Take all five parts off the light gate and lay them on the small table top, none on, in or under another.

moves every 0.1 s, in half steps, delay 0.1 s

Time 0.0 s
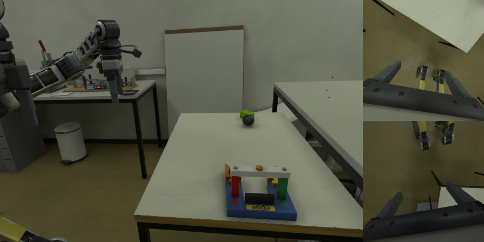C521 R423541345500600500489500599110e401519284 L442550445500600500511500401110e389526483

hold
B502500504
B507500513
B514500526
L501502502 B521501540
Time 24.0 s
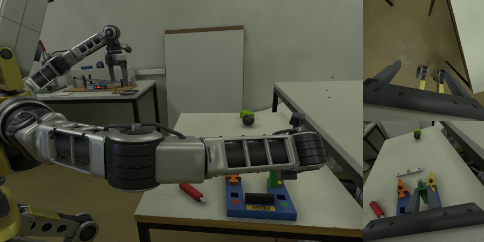C521 R556586385512562578599500485019e480545326 L425550519500600500567500426110e360526518

R444498559463500506500
R444498559463500506500
R444498559463498506500
R445496557461500506500
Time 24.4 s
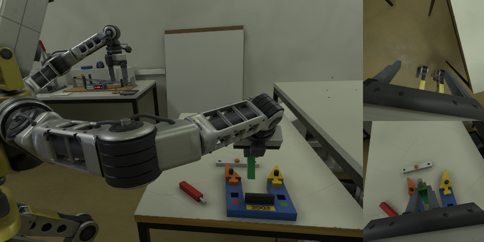C521 R544585398509581558599500485019e479542325 L425550519500600500567500426110e360526518

R445496557461500506500
R445498557463500506500
R443500557463500506500
R443502557463500506500
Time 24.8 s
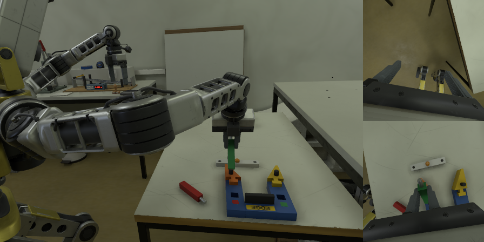C521 R532585410505594533599500485019e483534334 L425550519500600500567500426110e360526518

R443506557463500506500
R445512557463500506500
R445514555463500504500
R446522553463500504500
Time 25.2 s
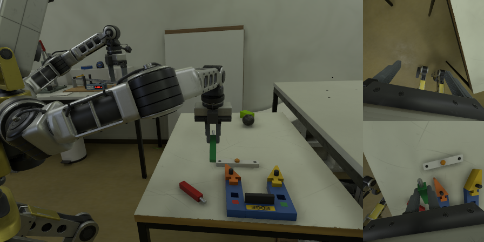C521 R520586422501600506599500485019e487526352 L425550519500600500567500426110e360526518

R448530552463500506500
R452542547463500506500
R458552540463500506500
R467564530463500504500
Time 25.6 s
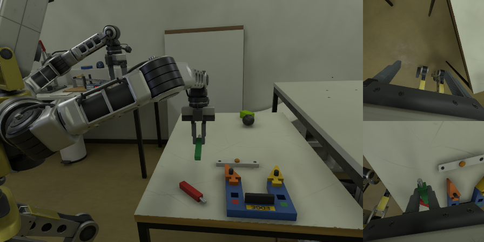C521 R509594433496598478599500485019e488524376 L425550519500600500567500426110e360526518

R476570520463500504500
R485568508467500505500
R491558502474498503500
R498544499
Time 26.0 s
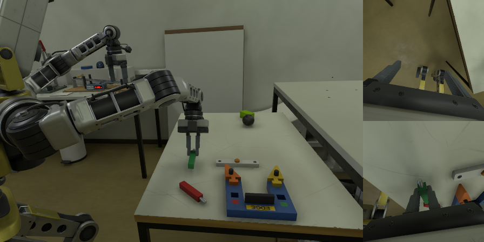C521 R505608437492589454599500484019e485534397 L425550519500600500567500426110e360526518

R500530500496500501500
R500514500
R500504500
hold
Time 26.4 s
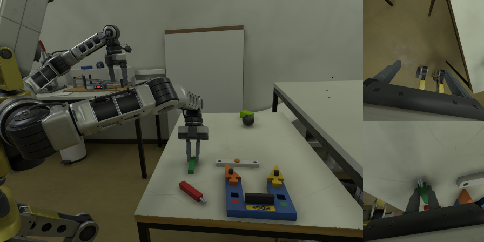C521 R505613437492587451599500485019e483540401 L425550519500600500567500426110e360526518

hold
R500504500500500500531
hold
hold
hold
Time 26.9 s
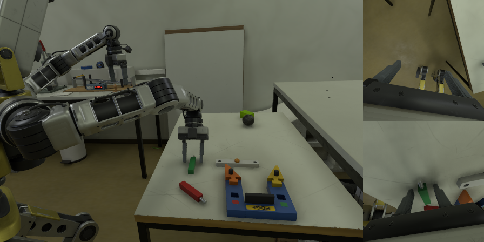C521 R505614437492587451599500485050e483540401 L425550519500600500567500426110e360526518

hold
hold
R500486500
R501472498
R506462493504502499500
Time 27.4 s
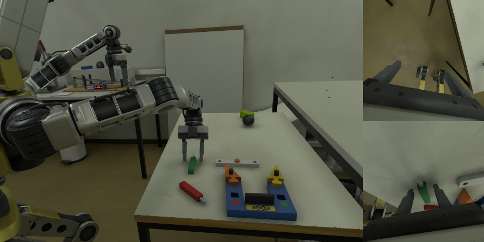C521 R505612437492587451599500485050e483539401 L425550519500600500567500426110e360526518

R515460483511506497500
R534462462520510495500
R549468445525514492500
R557474435529514492500e526484385
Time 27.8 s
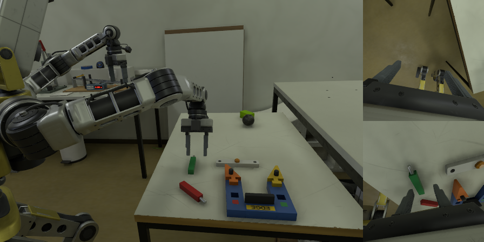C521 R510604431493592460598499479050e486533392 L425550519500600500567500426110e360526518

R560476434529514492500
R560480434529516492500
R560482434529516492500e505516393
R557484435527514493500
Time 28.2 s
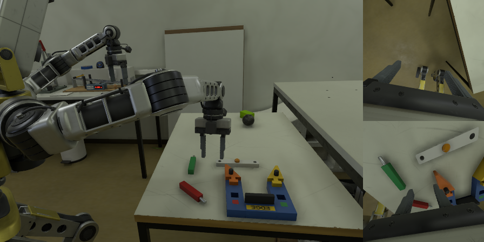C521 R522599417496598482595498468050e490530368 L425550519500600500567500426110e360526518

R554486440524512494500
R541488457518508495500
R527494470512506495500
R512498487
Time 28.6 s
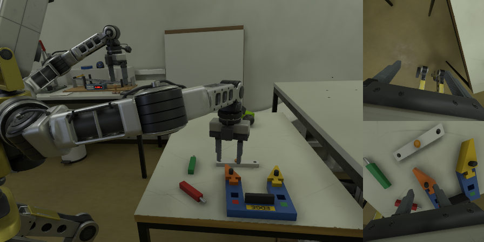C521 R532596405499600498592500461050e489534350 L425550519500600500567500426110e360526518

hold
R500498500500500500500
R500500500
hold
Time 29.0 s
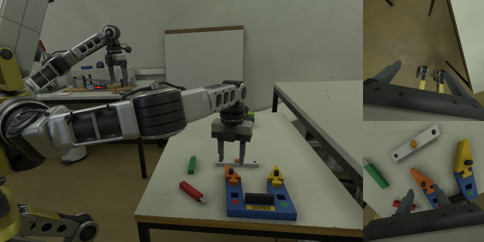C521 R533596404500600500592500460050e488534348 L425550519500600500567500426110e360526518

R500508500
R500518500
R500534500
R502542501
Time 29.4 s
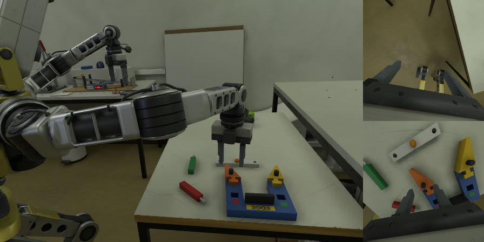C521 R533600404500600500592500460050e489536348 L425550519500600500567500426110e360526518

R502536501
R502524501
R500512500
hold
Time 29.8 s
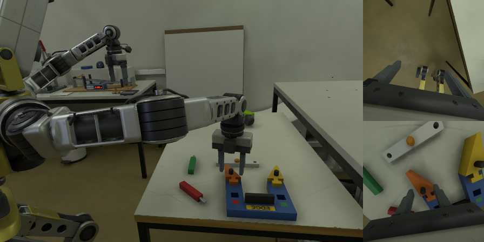C521 R533605404500600500592500460050e489538349 L425550519500600500567500426110e360526518

hold
R500498500500500500460
R500498500500500500460
R500500500500500500460
R500500500500500500480
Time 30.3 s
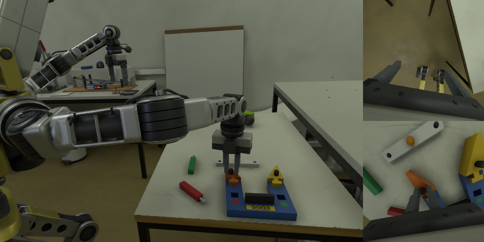C521 R533605404500600500592500460013e489538349 L425550519500600500567500426110e360526518

hold
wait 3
R500490500
R500478500
R500462500
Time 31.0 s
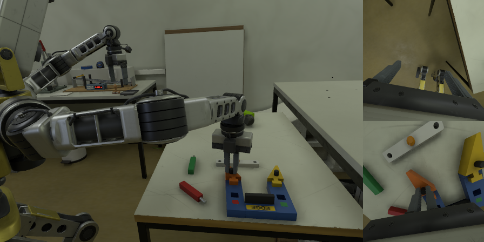C521 R533603404500600500592500460013e489537348 L425550519500600500567500426110e360526518

R500452500
R500456500
R500470500
R500486500
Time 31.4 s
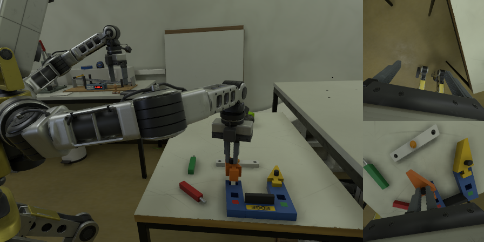C521 R533595404500600500592500460013e488535348 L425550519500600500567500426110e360526518

hold
hold
R484500504
R464504509e495492488
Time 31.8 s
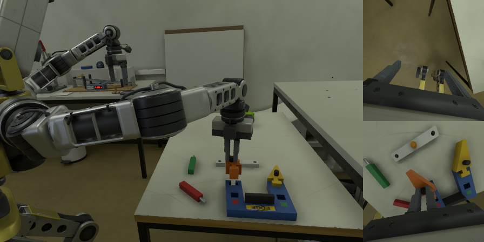C521 R533594404500600500592500460013e488534348 L425550519500600500567500426110e360526518

R437512516
R422524520
R434536515
R456544510
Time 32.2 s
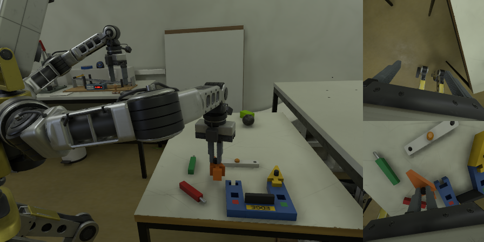C521 R520598408501600500592499460013e487534344 L425550519500600500567500426110e360526518

R478540504
R493528502
R500514500
hold
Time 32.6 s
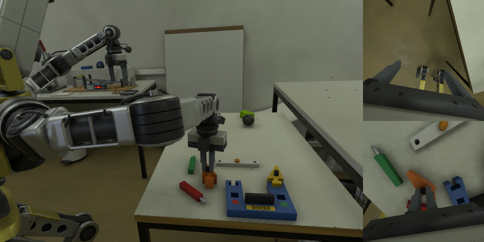C521 R516605409500600500592500460013e487536344 L425550519500600500567500426110e360526518

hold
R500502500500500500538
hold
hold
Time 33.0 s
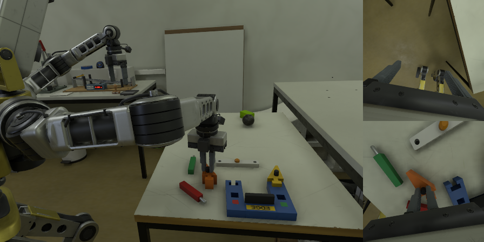C521 R516605409500600500592500460030e487537344 L425550519500600500567500426110e360526518

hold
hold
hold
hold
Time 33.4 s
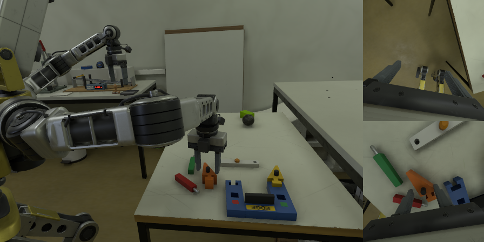C521 R516605409500600500592500460051e487537344 L425550519500600500567500426110e360526518

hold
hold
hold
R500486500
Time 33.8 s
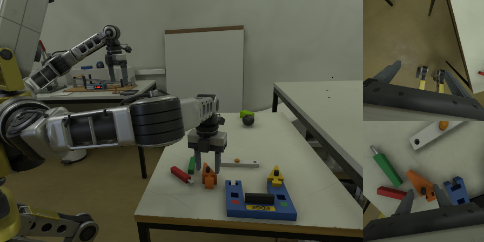C521 R516605409500600500592500460051e487537344 L425550519500600500567500426110e360526518

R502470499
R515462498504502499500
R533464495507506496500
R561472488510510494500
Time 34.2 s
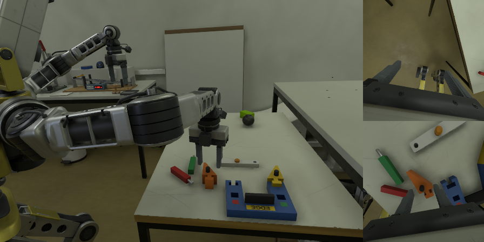C521 R518599409501600502591500459051e487536343 L425550519500600500567500426110e360526518

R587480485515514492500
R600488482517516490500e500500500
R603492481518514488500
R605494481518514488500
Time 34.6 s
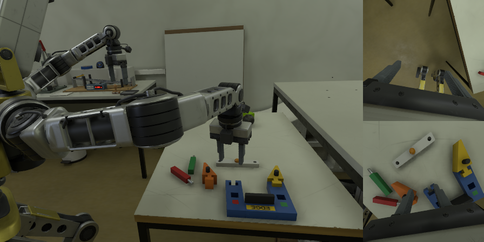C521 R536595405508599512586499450051e487536342 L425550519500600500567500426110e360526518

R605498479518516488500
R603500481516514488500
R594500484515512490500
R572500489510510493500
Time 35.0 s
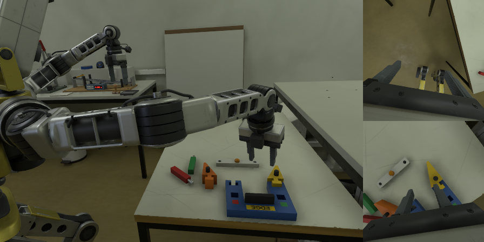C521 R558595400517596523581500441051e488538346 L425550519500600500567500426110e360526518

R546500492508508494500
R523500498
hold
hold
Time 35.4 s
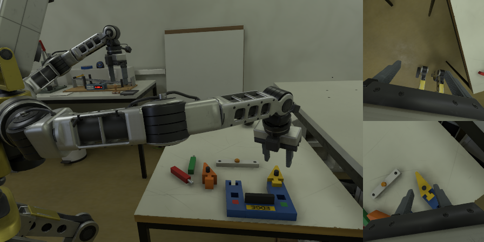C521 R567595399521594527578500437051e490540352 L425550519500600500567500426110e360526518

hold
R500508500
R500520500
R500534500
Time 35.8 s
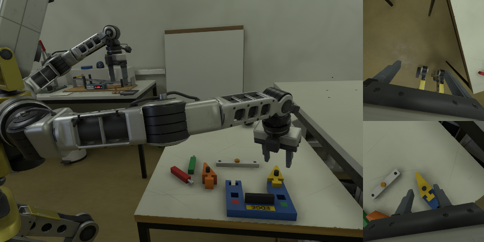C521 R567596399521594527578500437051e490540352 L425550519500600500567500426110e360526518

R499542502
R499538502
R499526502
R500512500
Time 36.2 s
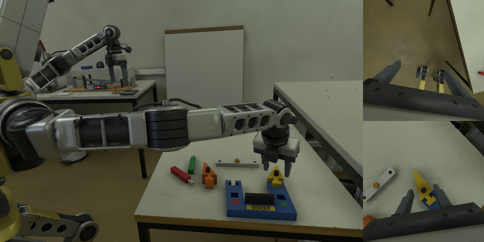C521 R567604399521594527578500437051e491543353 L425550519500600500567500426110e360526518

hold
hold
R500500500500500500460
R500500500500500500460
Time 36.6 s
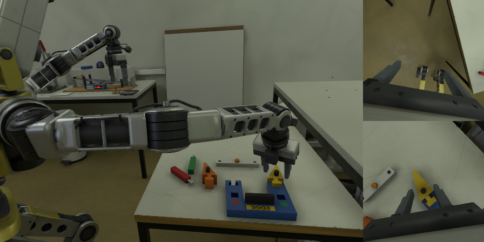C521 R567605399521594527578500437050e491544353 L425550519500600500567500426110e360526518

R500500500500500500464
hold
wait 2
R500490500
R500478500
